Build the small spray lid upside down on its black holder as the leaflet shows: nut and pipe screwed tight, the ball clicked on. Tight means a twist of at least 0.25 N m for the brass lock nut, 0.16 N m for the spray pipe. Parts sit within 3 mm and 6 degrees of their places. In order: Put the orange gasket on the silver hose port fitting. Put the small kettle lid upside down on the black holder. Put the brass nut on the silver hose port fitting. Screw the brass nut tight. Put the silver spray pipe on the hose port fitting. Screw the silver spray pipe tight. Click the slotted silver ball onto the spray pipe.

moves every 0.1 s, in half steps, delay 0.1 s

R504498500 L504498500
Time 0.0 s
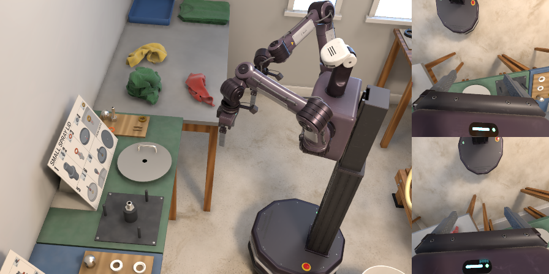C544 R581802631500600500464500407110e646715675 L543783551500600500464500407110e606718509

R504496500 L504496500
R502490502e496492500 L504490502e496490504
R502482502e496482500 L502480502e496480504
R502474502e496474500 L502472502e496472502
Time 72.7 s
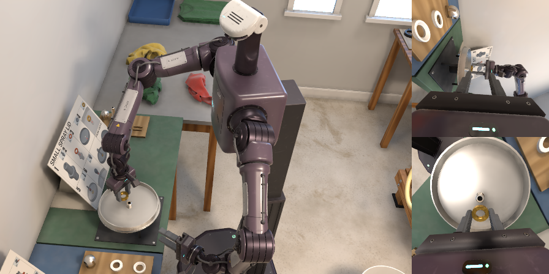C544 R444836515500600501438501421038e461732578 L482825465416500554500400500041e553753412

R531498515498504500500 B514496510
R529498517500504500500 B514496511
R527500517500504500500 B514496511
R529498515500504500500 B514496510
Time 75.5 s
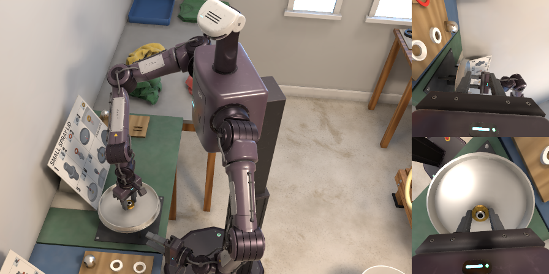C544 R450843510500600500439500421038e444738574 L472825461412500547500400500041e547753413

R502504502500590500500
R502504502498604500500
R502504502498606500500
R502504502500606500500
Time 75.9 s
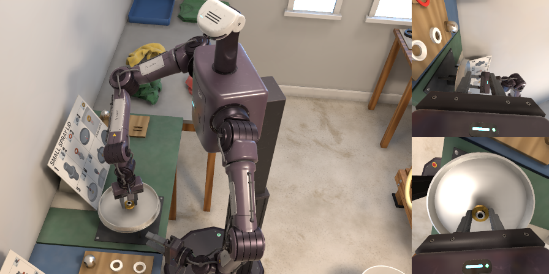C544 R450843510500600500400500493038e446744578 L472825461412500547500400500041e547753413

R502502502500606500500
R502504502500606500500
R502504502500606500500
R502504502498606500500
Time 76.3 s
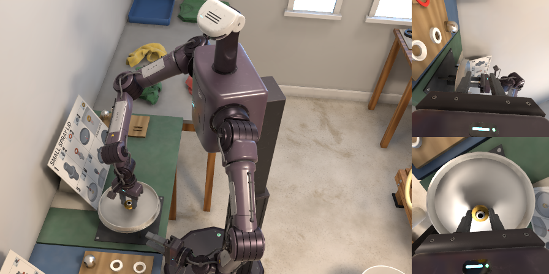C544 R450843510500600500420500560038e449750580 L472825461412500547500400500041e547753413

R504502502500606500500e508512503
R504502502500606500500e500500496
R502502502500606500500e500502498
R502502502500606500500e502504498
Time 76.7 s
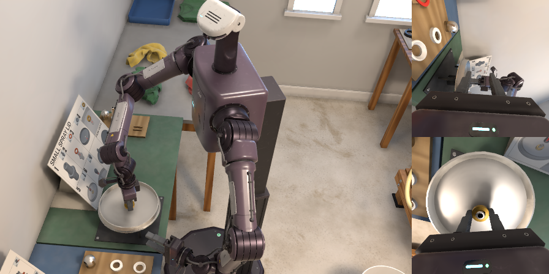C544 R450843510500600500488500599038e450752580 L472825461412500547500400500041e547753413

R502502502500606500500e504504498
R502502502500606500500e500500498
R502502502500606500500e500500498
R502502502500606500500e500500498
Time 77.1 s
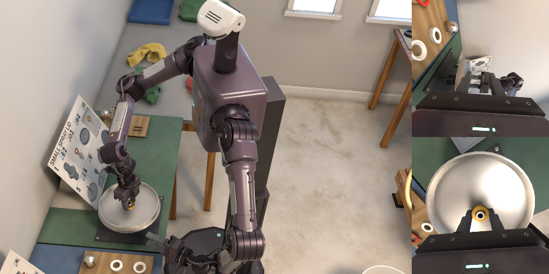C544 R450843510500600500571500570038e450752581 L472825461412500547500400500041e547753413

R502502502500606500500e498498498
R500502502500606500500e500502498
R500502502500604500500e500500498
R500502502500606500500e504504498
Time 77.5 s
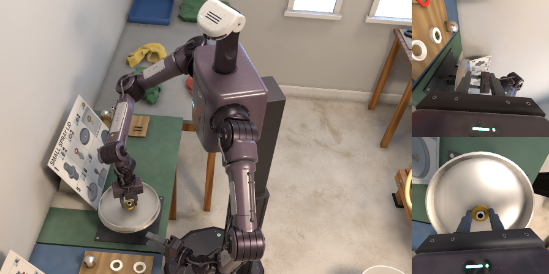C544 R450843510500600500600500508038e450752581 L472825461412500547500400500041e547753413

R500502502500606500500e502502498
R500502502500606500500e500502498
R500502502500606500500e500500498
R500502502500606500500
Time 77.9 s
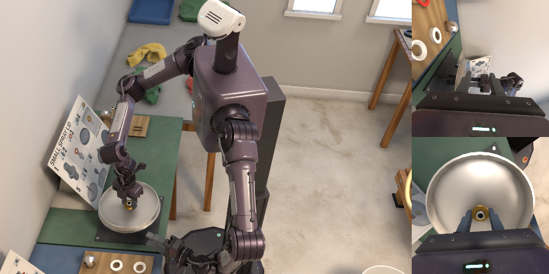C544 R450843510500600500567500426038e451753581 L472825461412500547500400500041e547753413

R500502502500598502500
R500502502498560502500
R500502502498522500500
hold
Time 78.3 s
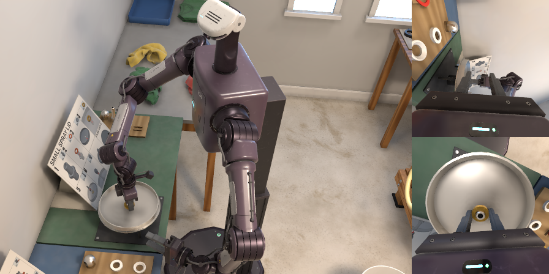C544 R450843510500600500535500406038e453756582 L472825461412500547500400500041e547753413

hold
R500502502500500500514
R500502502500500500510
hold
hold
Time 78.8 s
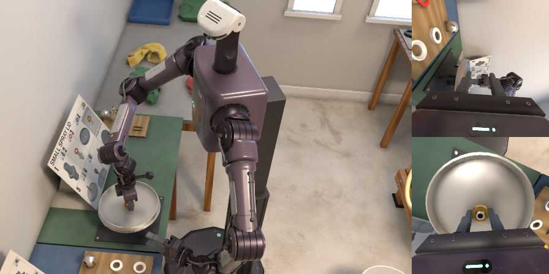C544 R450843510500600500535500406039e453756581 L472825461412500547500400500041e547753413

hold
hold
R502498504500492500500
R502498504500454500500e488482495
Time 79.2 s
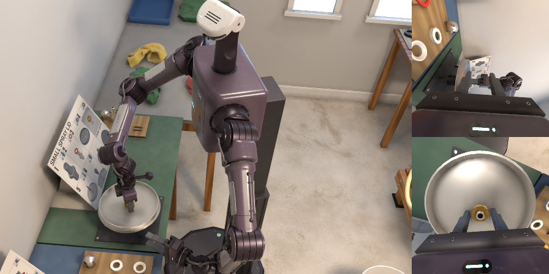C544 R450843510500600500536500407048e453756581 L472825461412500547500400500041e547753413

R502498502500416500500
R502498500500398500500
R502498500500394500500
R502498502498396500500
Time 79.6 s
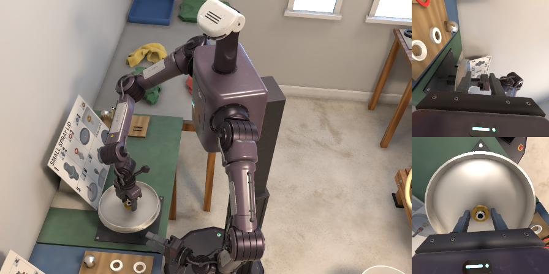C544 R450843510500600500585500447048e449750580 L472825461412500547500400500041e547753413

R502498502498396500500e483466488
R502498504500396500500
R500496502500394502500
R502496502500394500500
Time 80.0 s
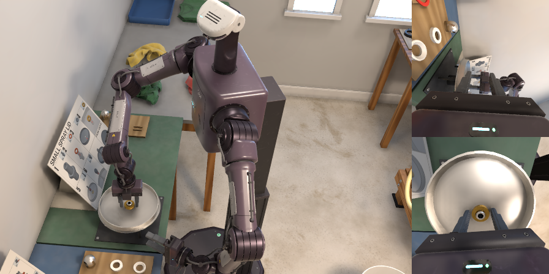C544 R450843510500600500594500535048e446743577 L472825461412500547500400500041e547753413

R502498504500396500500
R502498504500396500500e490464481
R502498502500396500500
R502498500500396500500
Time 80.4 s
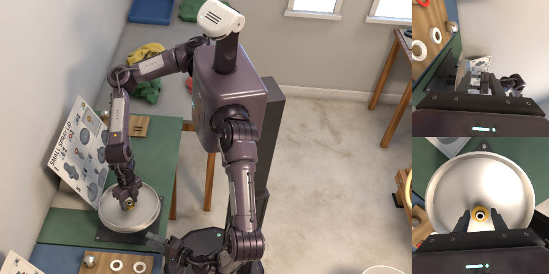C544 R450843510500600500548500588048e444736574 L472825461412500547500400500041e547753413

R502500502500394500500
R500498502498396500500
R500496502498396500500e496460474
R502498502500396500500
